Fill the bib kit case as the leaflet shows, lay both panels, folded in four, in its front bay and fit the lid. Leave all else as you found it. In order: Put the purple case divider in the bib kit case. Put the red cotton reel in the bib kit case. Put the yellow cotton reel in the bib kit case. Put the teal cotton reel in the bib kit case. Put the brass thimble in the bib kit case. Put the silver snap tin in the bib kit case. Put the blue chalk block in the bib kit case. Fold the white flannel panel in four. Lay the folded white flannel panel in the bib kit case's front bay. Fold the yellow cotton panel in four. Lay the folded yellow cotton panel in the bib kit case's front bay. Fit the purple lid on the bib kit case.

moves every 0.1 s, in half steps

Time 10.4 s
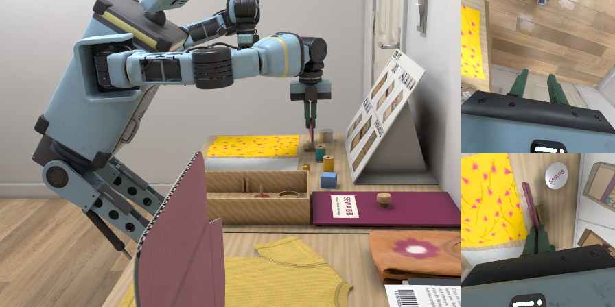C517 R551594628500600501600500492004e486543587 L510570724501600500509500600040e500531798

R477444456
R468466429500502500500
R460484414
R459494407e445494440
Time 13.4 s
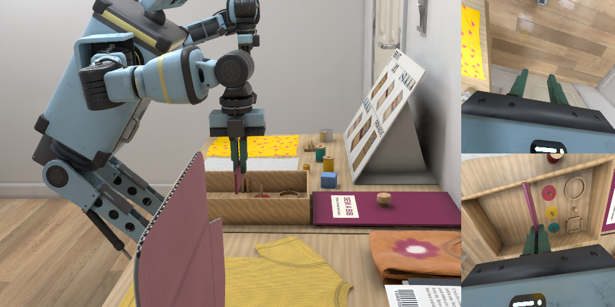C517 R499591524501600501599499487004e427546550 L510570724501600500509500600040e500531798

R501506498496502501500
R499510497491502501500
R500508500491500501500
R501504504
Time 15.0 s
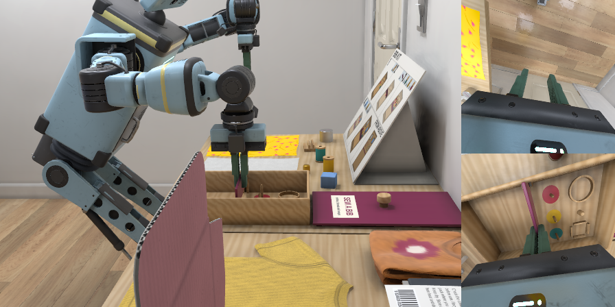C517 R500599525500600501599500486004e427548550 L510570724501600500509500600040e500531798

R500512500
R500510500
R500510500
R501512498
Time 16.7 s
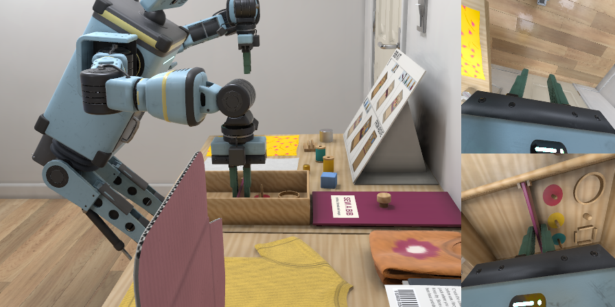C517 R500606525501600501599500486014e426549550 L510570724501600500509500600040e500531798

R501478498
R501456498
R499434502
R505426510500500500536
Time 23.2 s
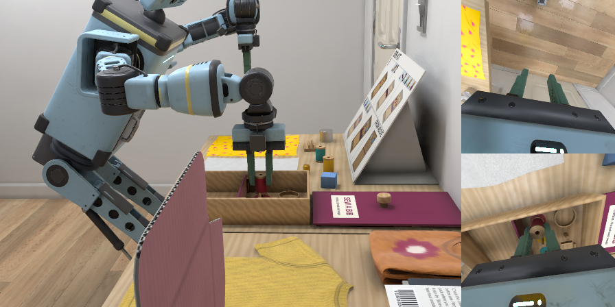C517 R511603535501600501599500486025e435550551 L510570724501600500509500600040e500530799

R498512499
R498512499e501494498
R499512497
R499508497
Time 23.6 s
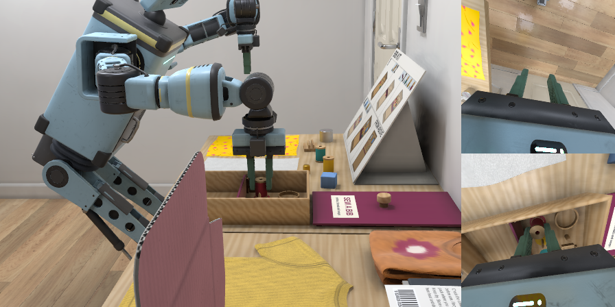C517 R511605535501600501599500486025e435549551 L510570724501600500509500600040e500531798

R499510497
R499508497
hold
hold
R501502498500500500500
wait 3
R500500500
hold
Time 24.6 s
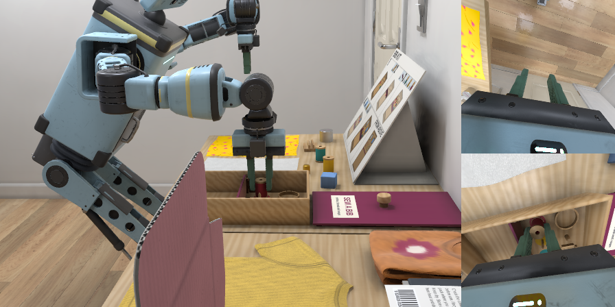C517 R511605535501600501599499486025e435549551 L510570724501600500509500600040e500531798

hold
hold
R500500500500500500514
R500500500500500500510
hold
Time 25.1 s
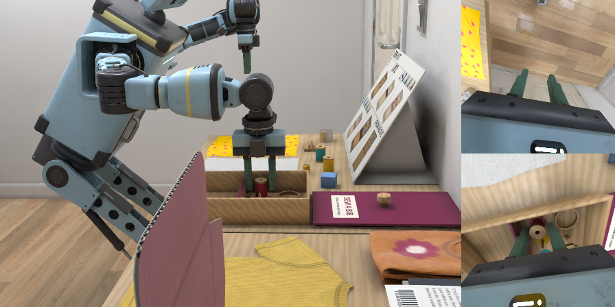C517 R511605535501600501599499486039e435549551 L510570724501600500509500600040e500531798

hold
R500496500
R500480500
R502458501
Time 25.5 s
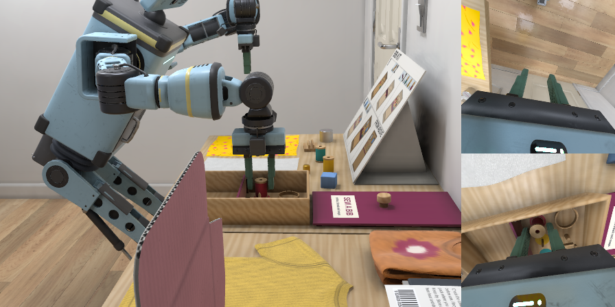C517 R511604535501600501599499486035e435549551 L510570724501600500509500600040e500531798

R504434501
R511426510499500502515
R538446537
R565472563
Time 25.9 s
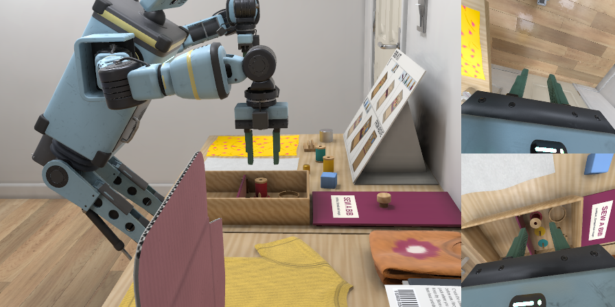C517 R514590538500600501599500486050e439546552 L510570724501600500509500600040e500531798

R578490574
R580498573500498500500
R580502573
R580504575e573494541
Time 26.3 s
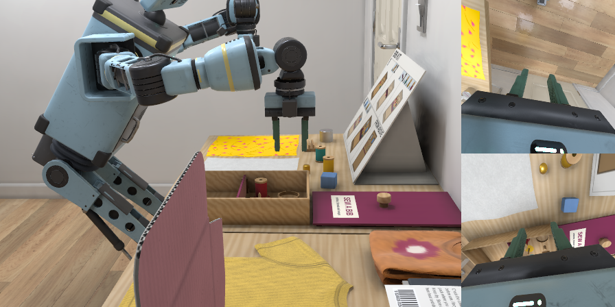C517 R531589554500600501599500487050e456546559 L510570724501600500509500600040e500531798

R581504576e574492548
R582500574
R578502568
R567502558
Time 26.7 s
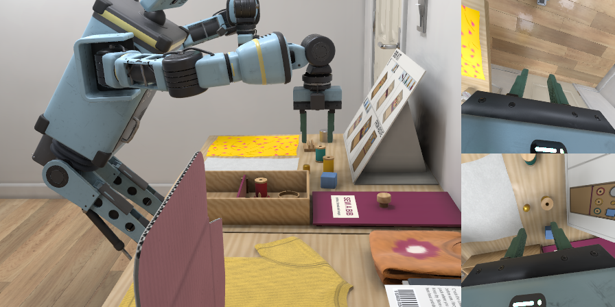C517 R551589571500600501599501487050e476545574 L510570724501600500509500600040e500531798

R542514536
R520522516
R506520502
R500510500
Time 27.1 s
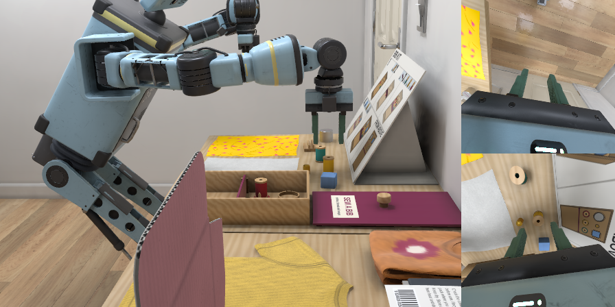C517 R555593575500600501599500487050e478546576 L510570723501600500509500600040e500531798

hold
hold
hold
R498520499
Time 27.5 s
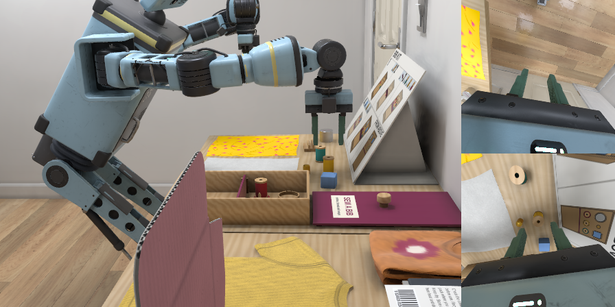C517 R555593575500600501599500487050e478546576 L510570724501600500509500600040e500531798

R496540501
R496548499
R499546497
R501540498
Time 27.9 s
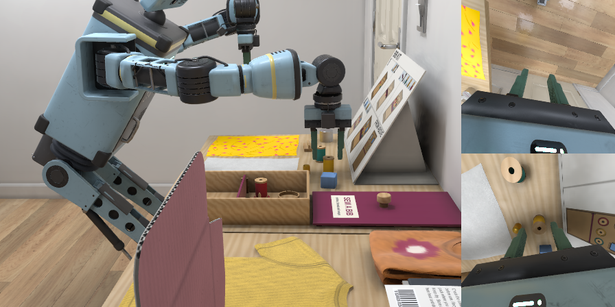C517 R554605575500600501599500487050e477551575 L510570724501600500509500600040e500531798

R500534500
R500518500
hold
hold
R500500500500500500460
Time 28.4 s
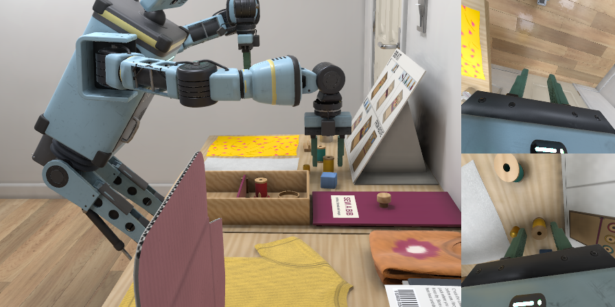C517 R554607575500600501599500487050e477552575 L510570724501600500509500600040e500531798

R500500500500500500460
R500500500500500500460
R500500500500500500467
hold
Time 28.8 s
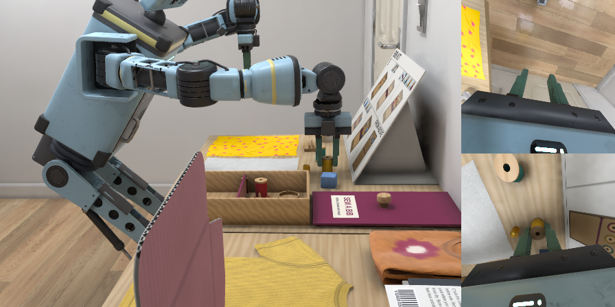C517 R554607575500600501599500487026e477552575 L510570724501600500509500600040e500531798

hold
R500496500
R502480501
R502456501
R498430499
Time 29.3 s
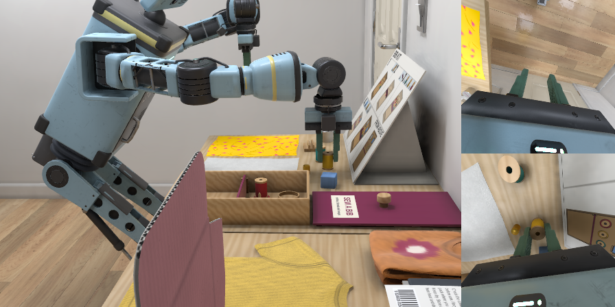C517 R554602575500600501599500487026e477550576 L510570724501600500509500600040e500531798

R493416491
R471430468
R450454444
R439478427
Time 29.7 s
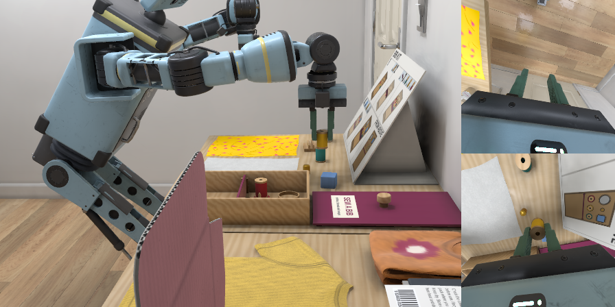C517 R548588568500600501599500487026e472544570 L510570724501600500509500600040e500531798

R436494422
R433502421
R430504422
R428504421
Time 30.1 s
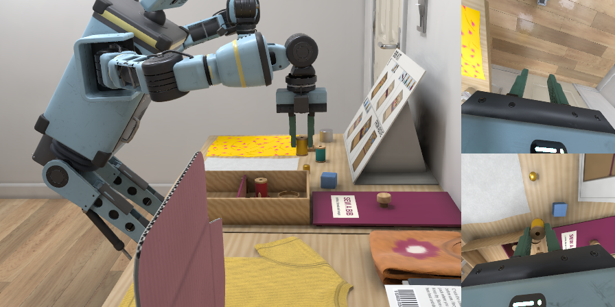C517 R534587551500600501599500487026e458545560 L510570724501600500509500600040e500531798

R428504421
R428502421
R428502421
R431502425500502500500
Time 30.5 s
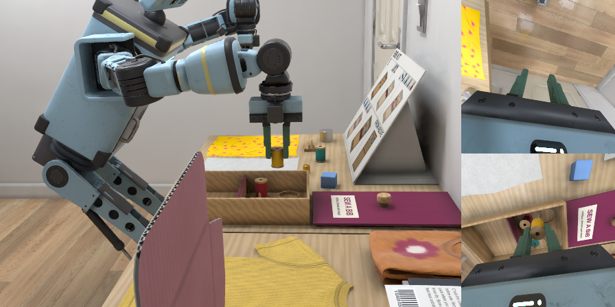C517 R518588534500600501599500487026e445546554 L510570724501600500509500600040e500531798

R439504434
R458518456
R477534475
R491540488
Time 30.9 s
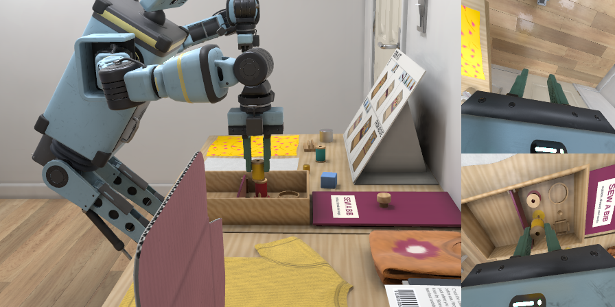C517 R509592523500600501599500486026e438547552 L510570724501600500509500600040e500531798

R498534495
R499520497
R500508500
hold
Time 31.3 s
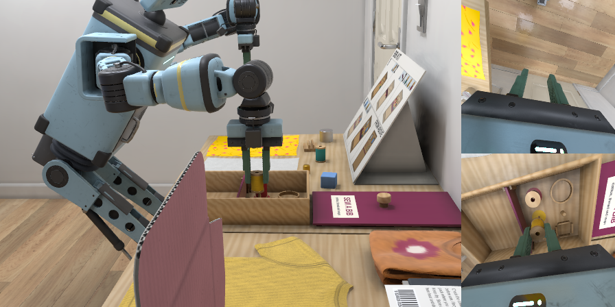C517 R508597523500600501599500486026e437548552 L510570724501600500509500600040e500531798

hold
hold
R502502501
R504504501
R506508502e506494500
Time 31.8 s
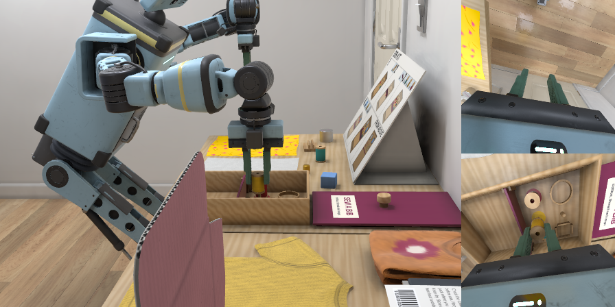C517 R509597523500600501599500486026e437548552 L510570724501600500509500600040e500531798

R504510499
R503510499
R500512500
R500510500
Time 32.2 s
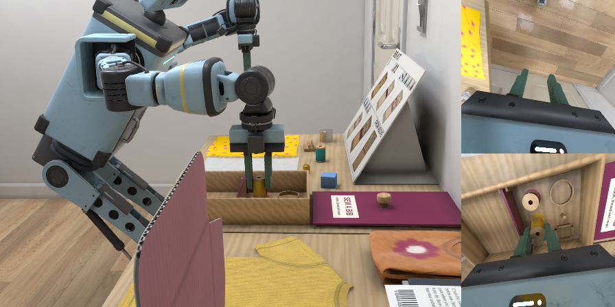C517 R509600523500600501599500486026e438548552 L510570724501600500509500600040e500531798

R500510500
R500512500
R500512500
R500512500
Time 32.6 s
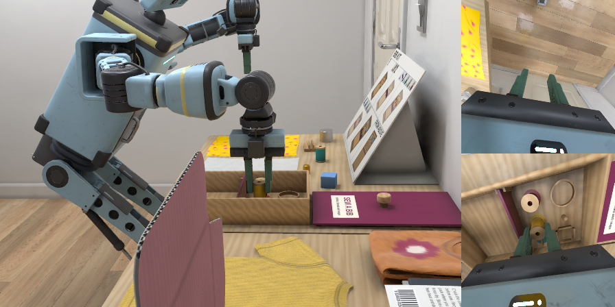C517 R509602523500600501599500486026e438549552 L510570724501600500509500600040e500531798

R500512500
R500510500
R501510498
R501512498
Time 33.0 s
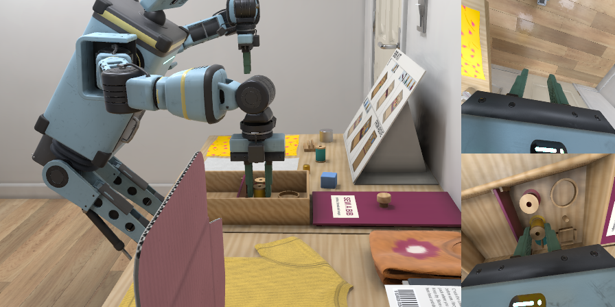C517 R509605523500600501599500486026e438549552 L510570724501600500509500600040e500531798

R500512500
R500508500
hold
hold
R501502498
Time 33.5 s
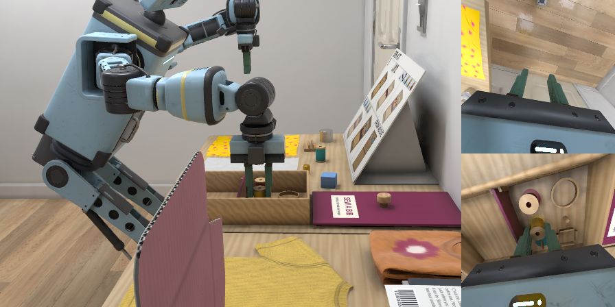C517 R509605523500600501599500486026e438550552 L510570724501600500509500600040e500531798

hold
hold
hold
R500500500
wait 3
R500500500500500500514
R500500500500500500509
hold
hold
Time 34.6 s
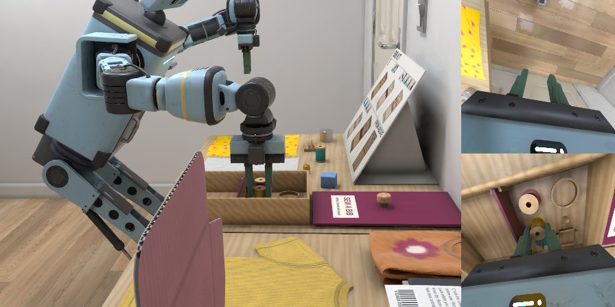C517 R509605523500600501599500486026e438550552 L510570724501600500509500600040e500531798

hold
hold
hold
R500486500
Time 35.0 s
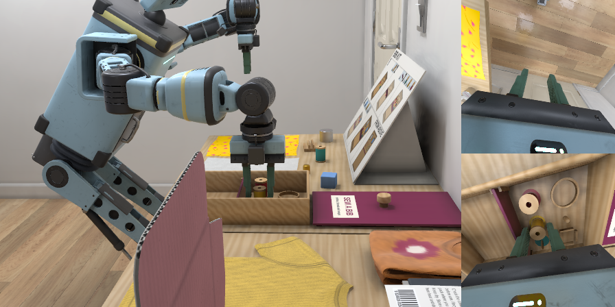C517 R509605523500600501599500486035e438550552 L510570724501600500509500600040e500531798

R499468502
R499446504
R502428505500500500515
R518436528
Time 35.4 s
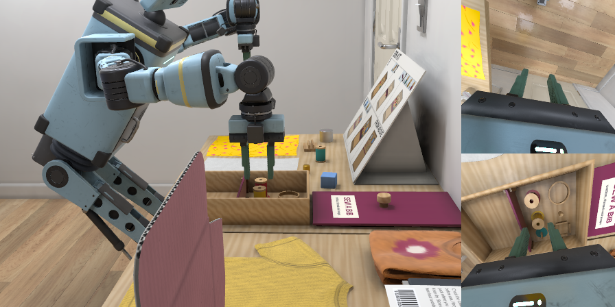C517 R510592524501600501599499486045e438547552 L510570724501600500509500600040e500531798

R534460559
R547484582
R553498591
R550504592
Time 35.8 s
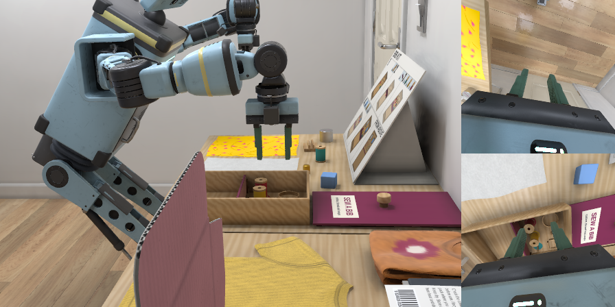C517 R520589542500600501599500486050e444546554 L510570724501600500509500600040e500531798

R547500589
R548498587e543494517
R550498588e548494521
R552500586e555496526
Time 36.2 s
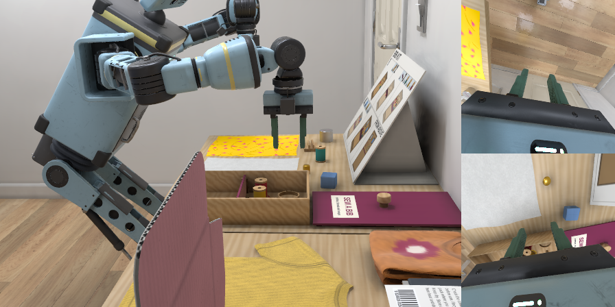C517 R530589561500600501599500486050e453546557 L510570724501600500509500600040e500531798

R552504586
R552502586
R552500586500498500500
R557498586
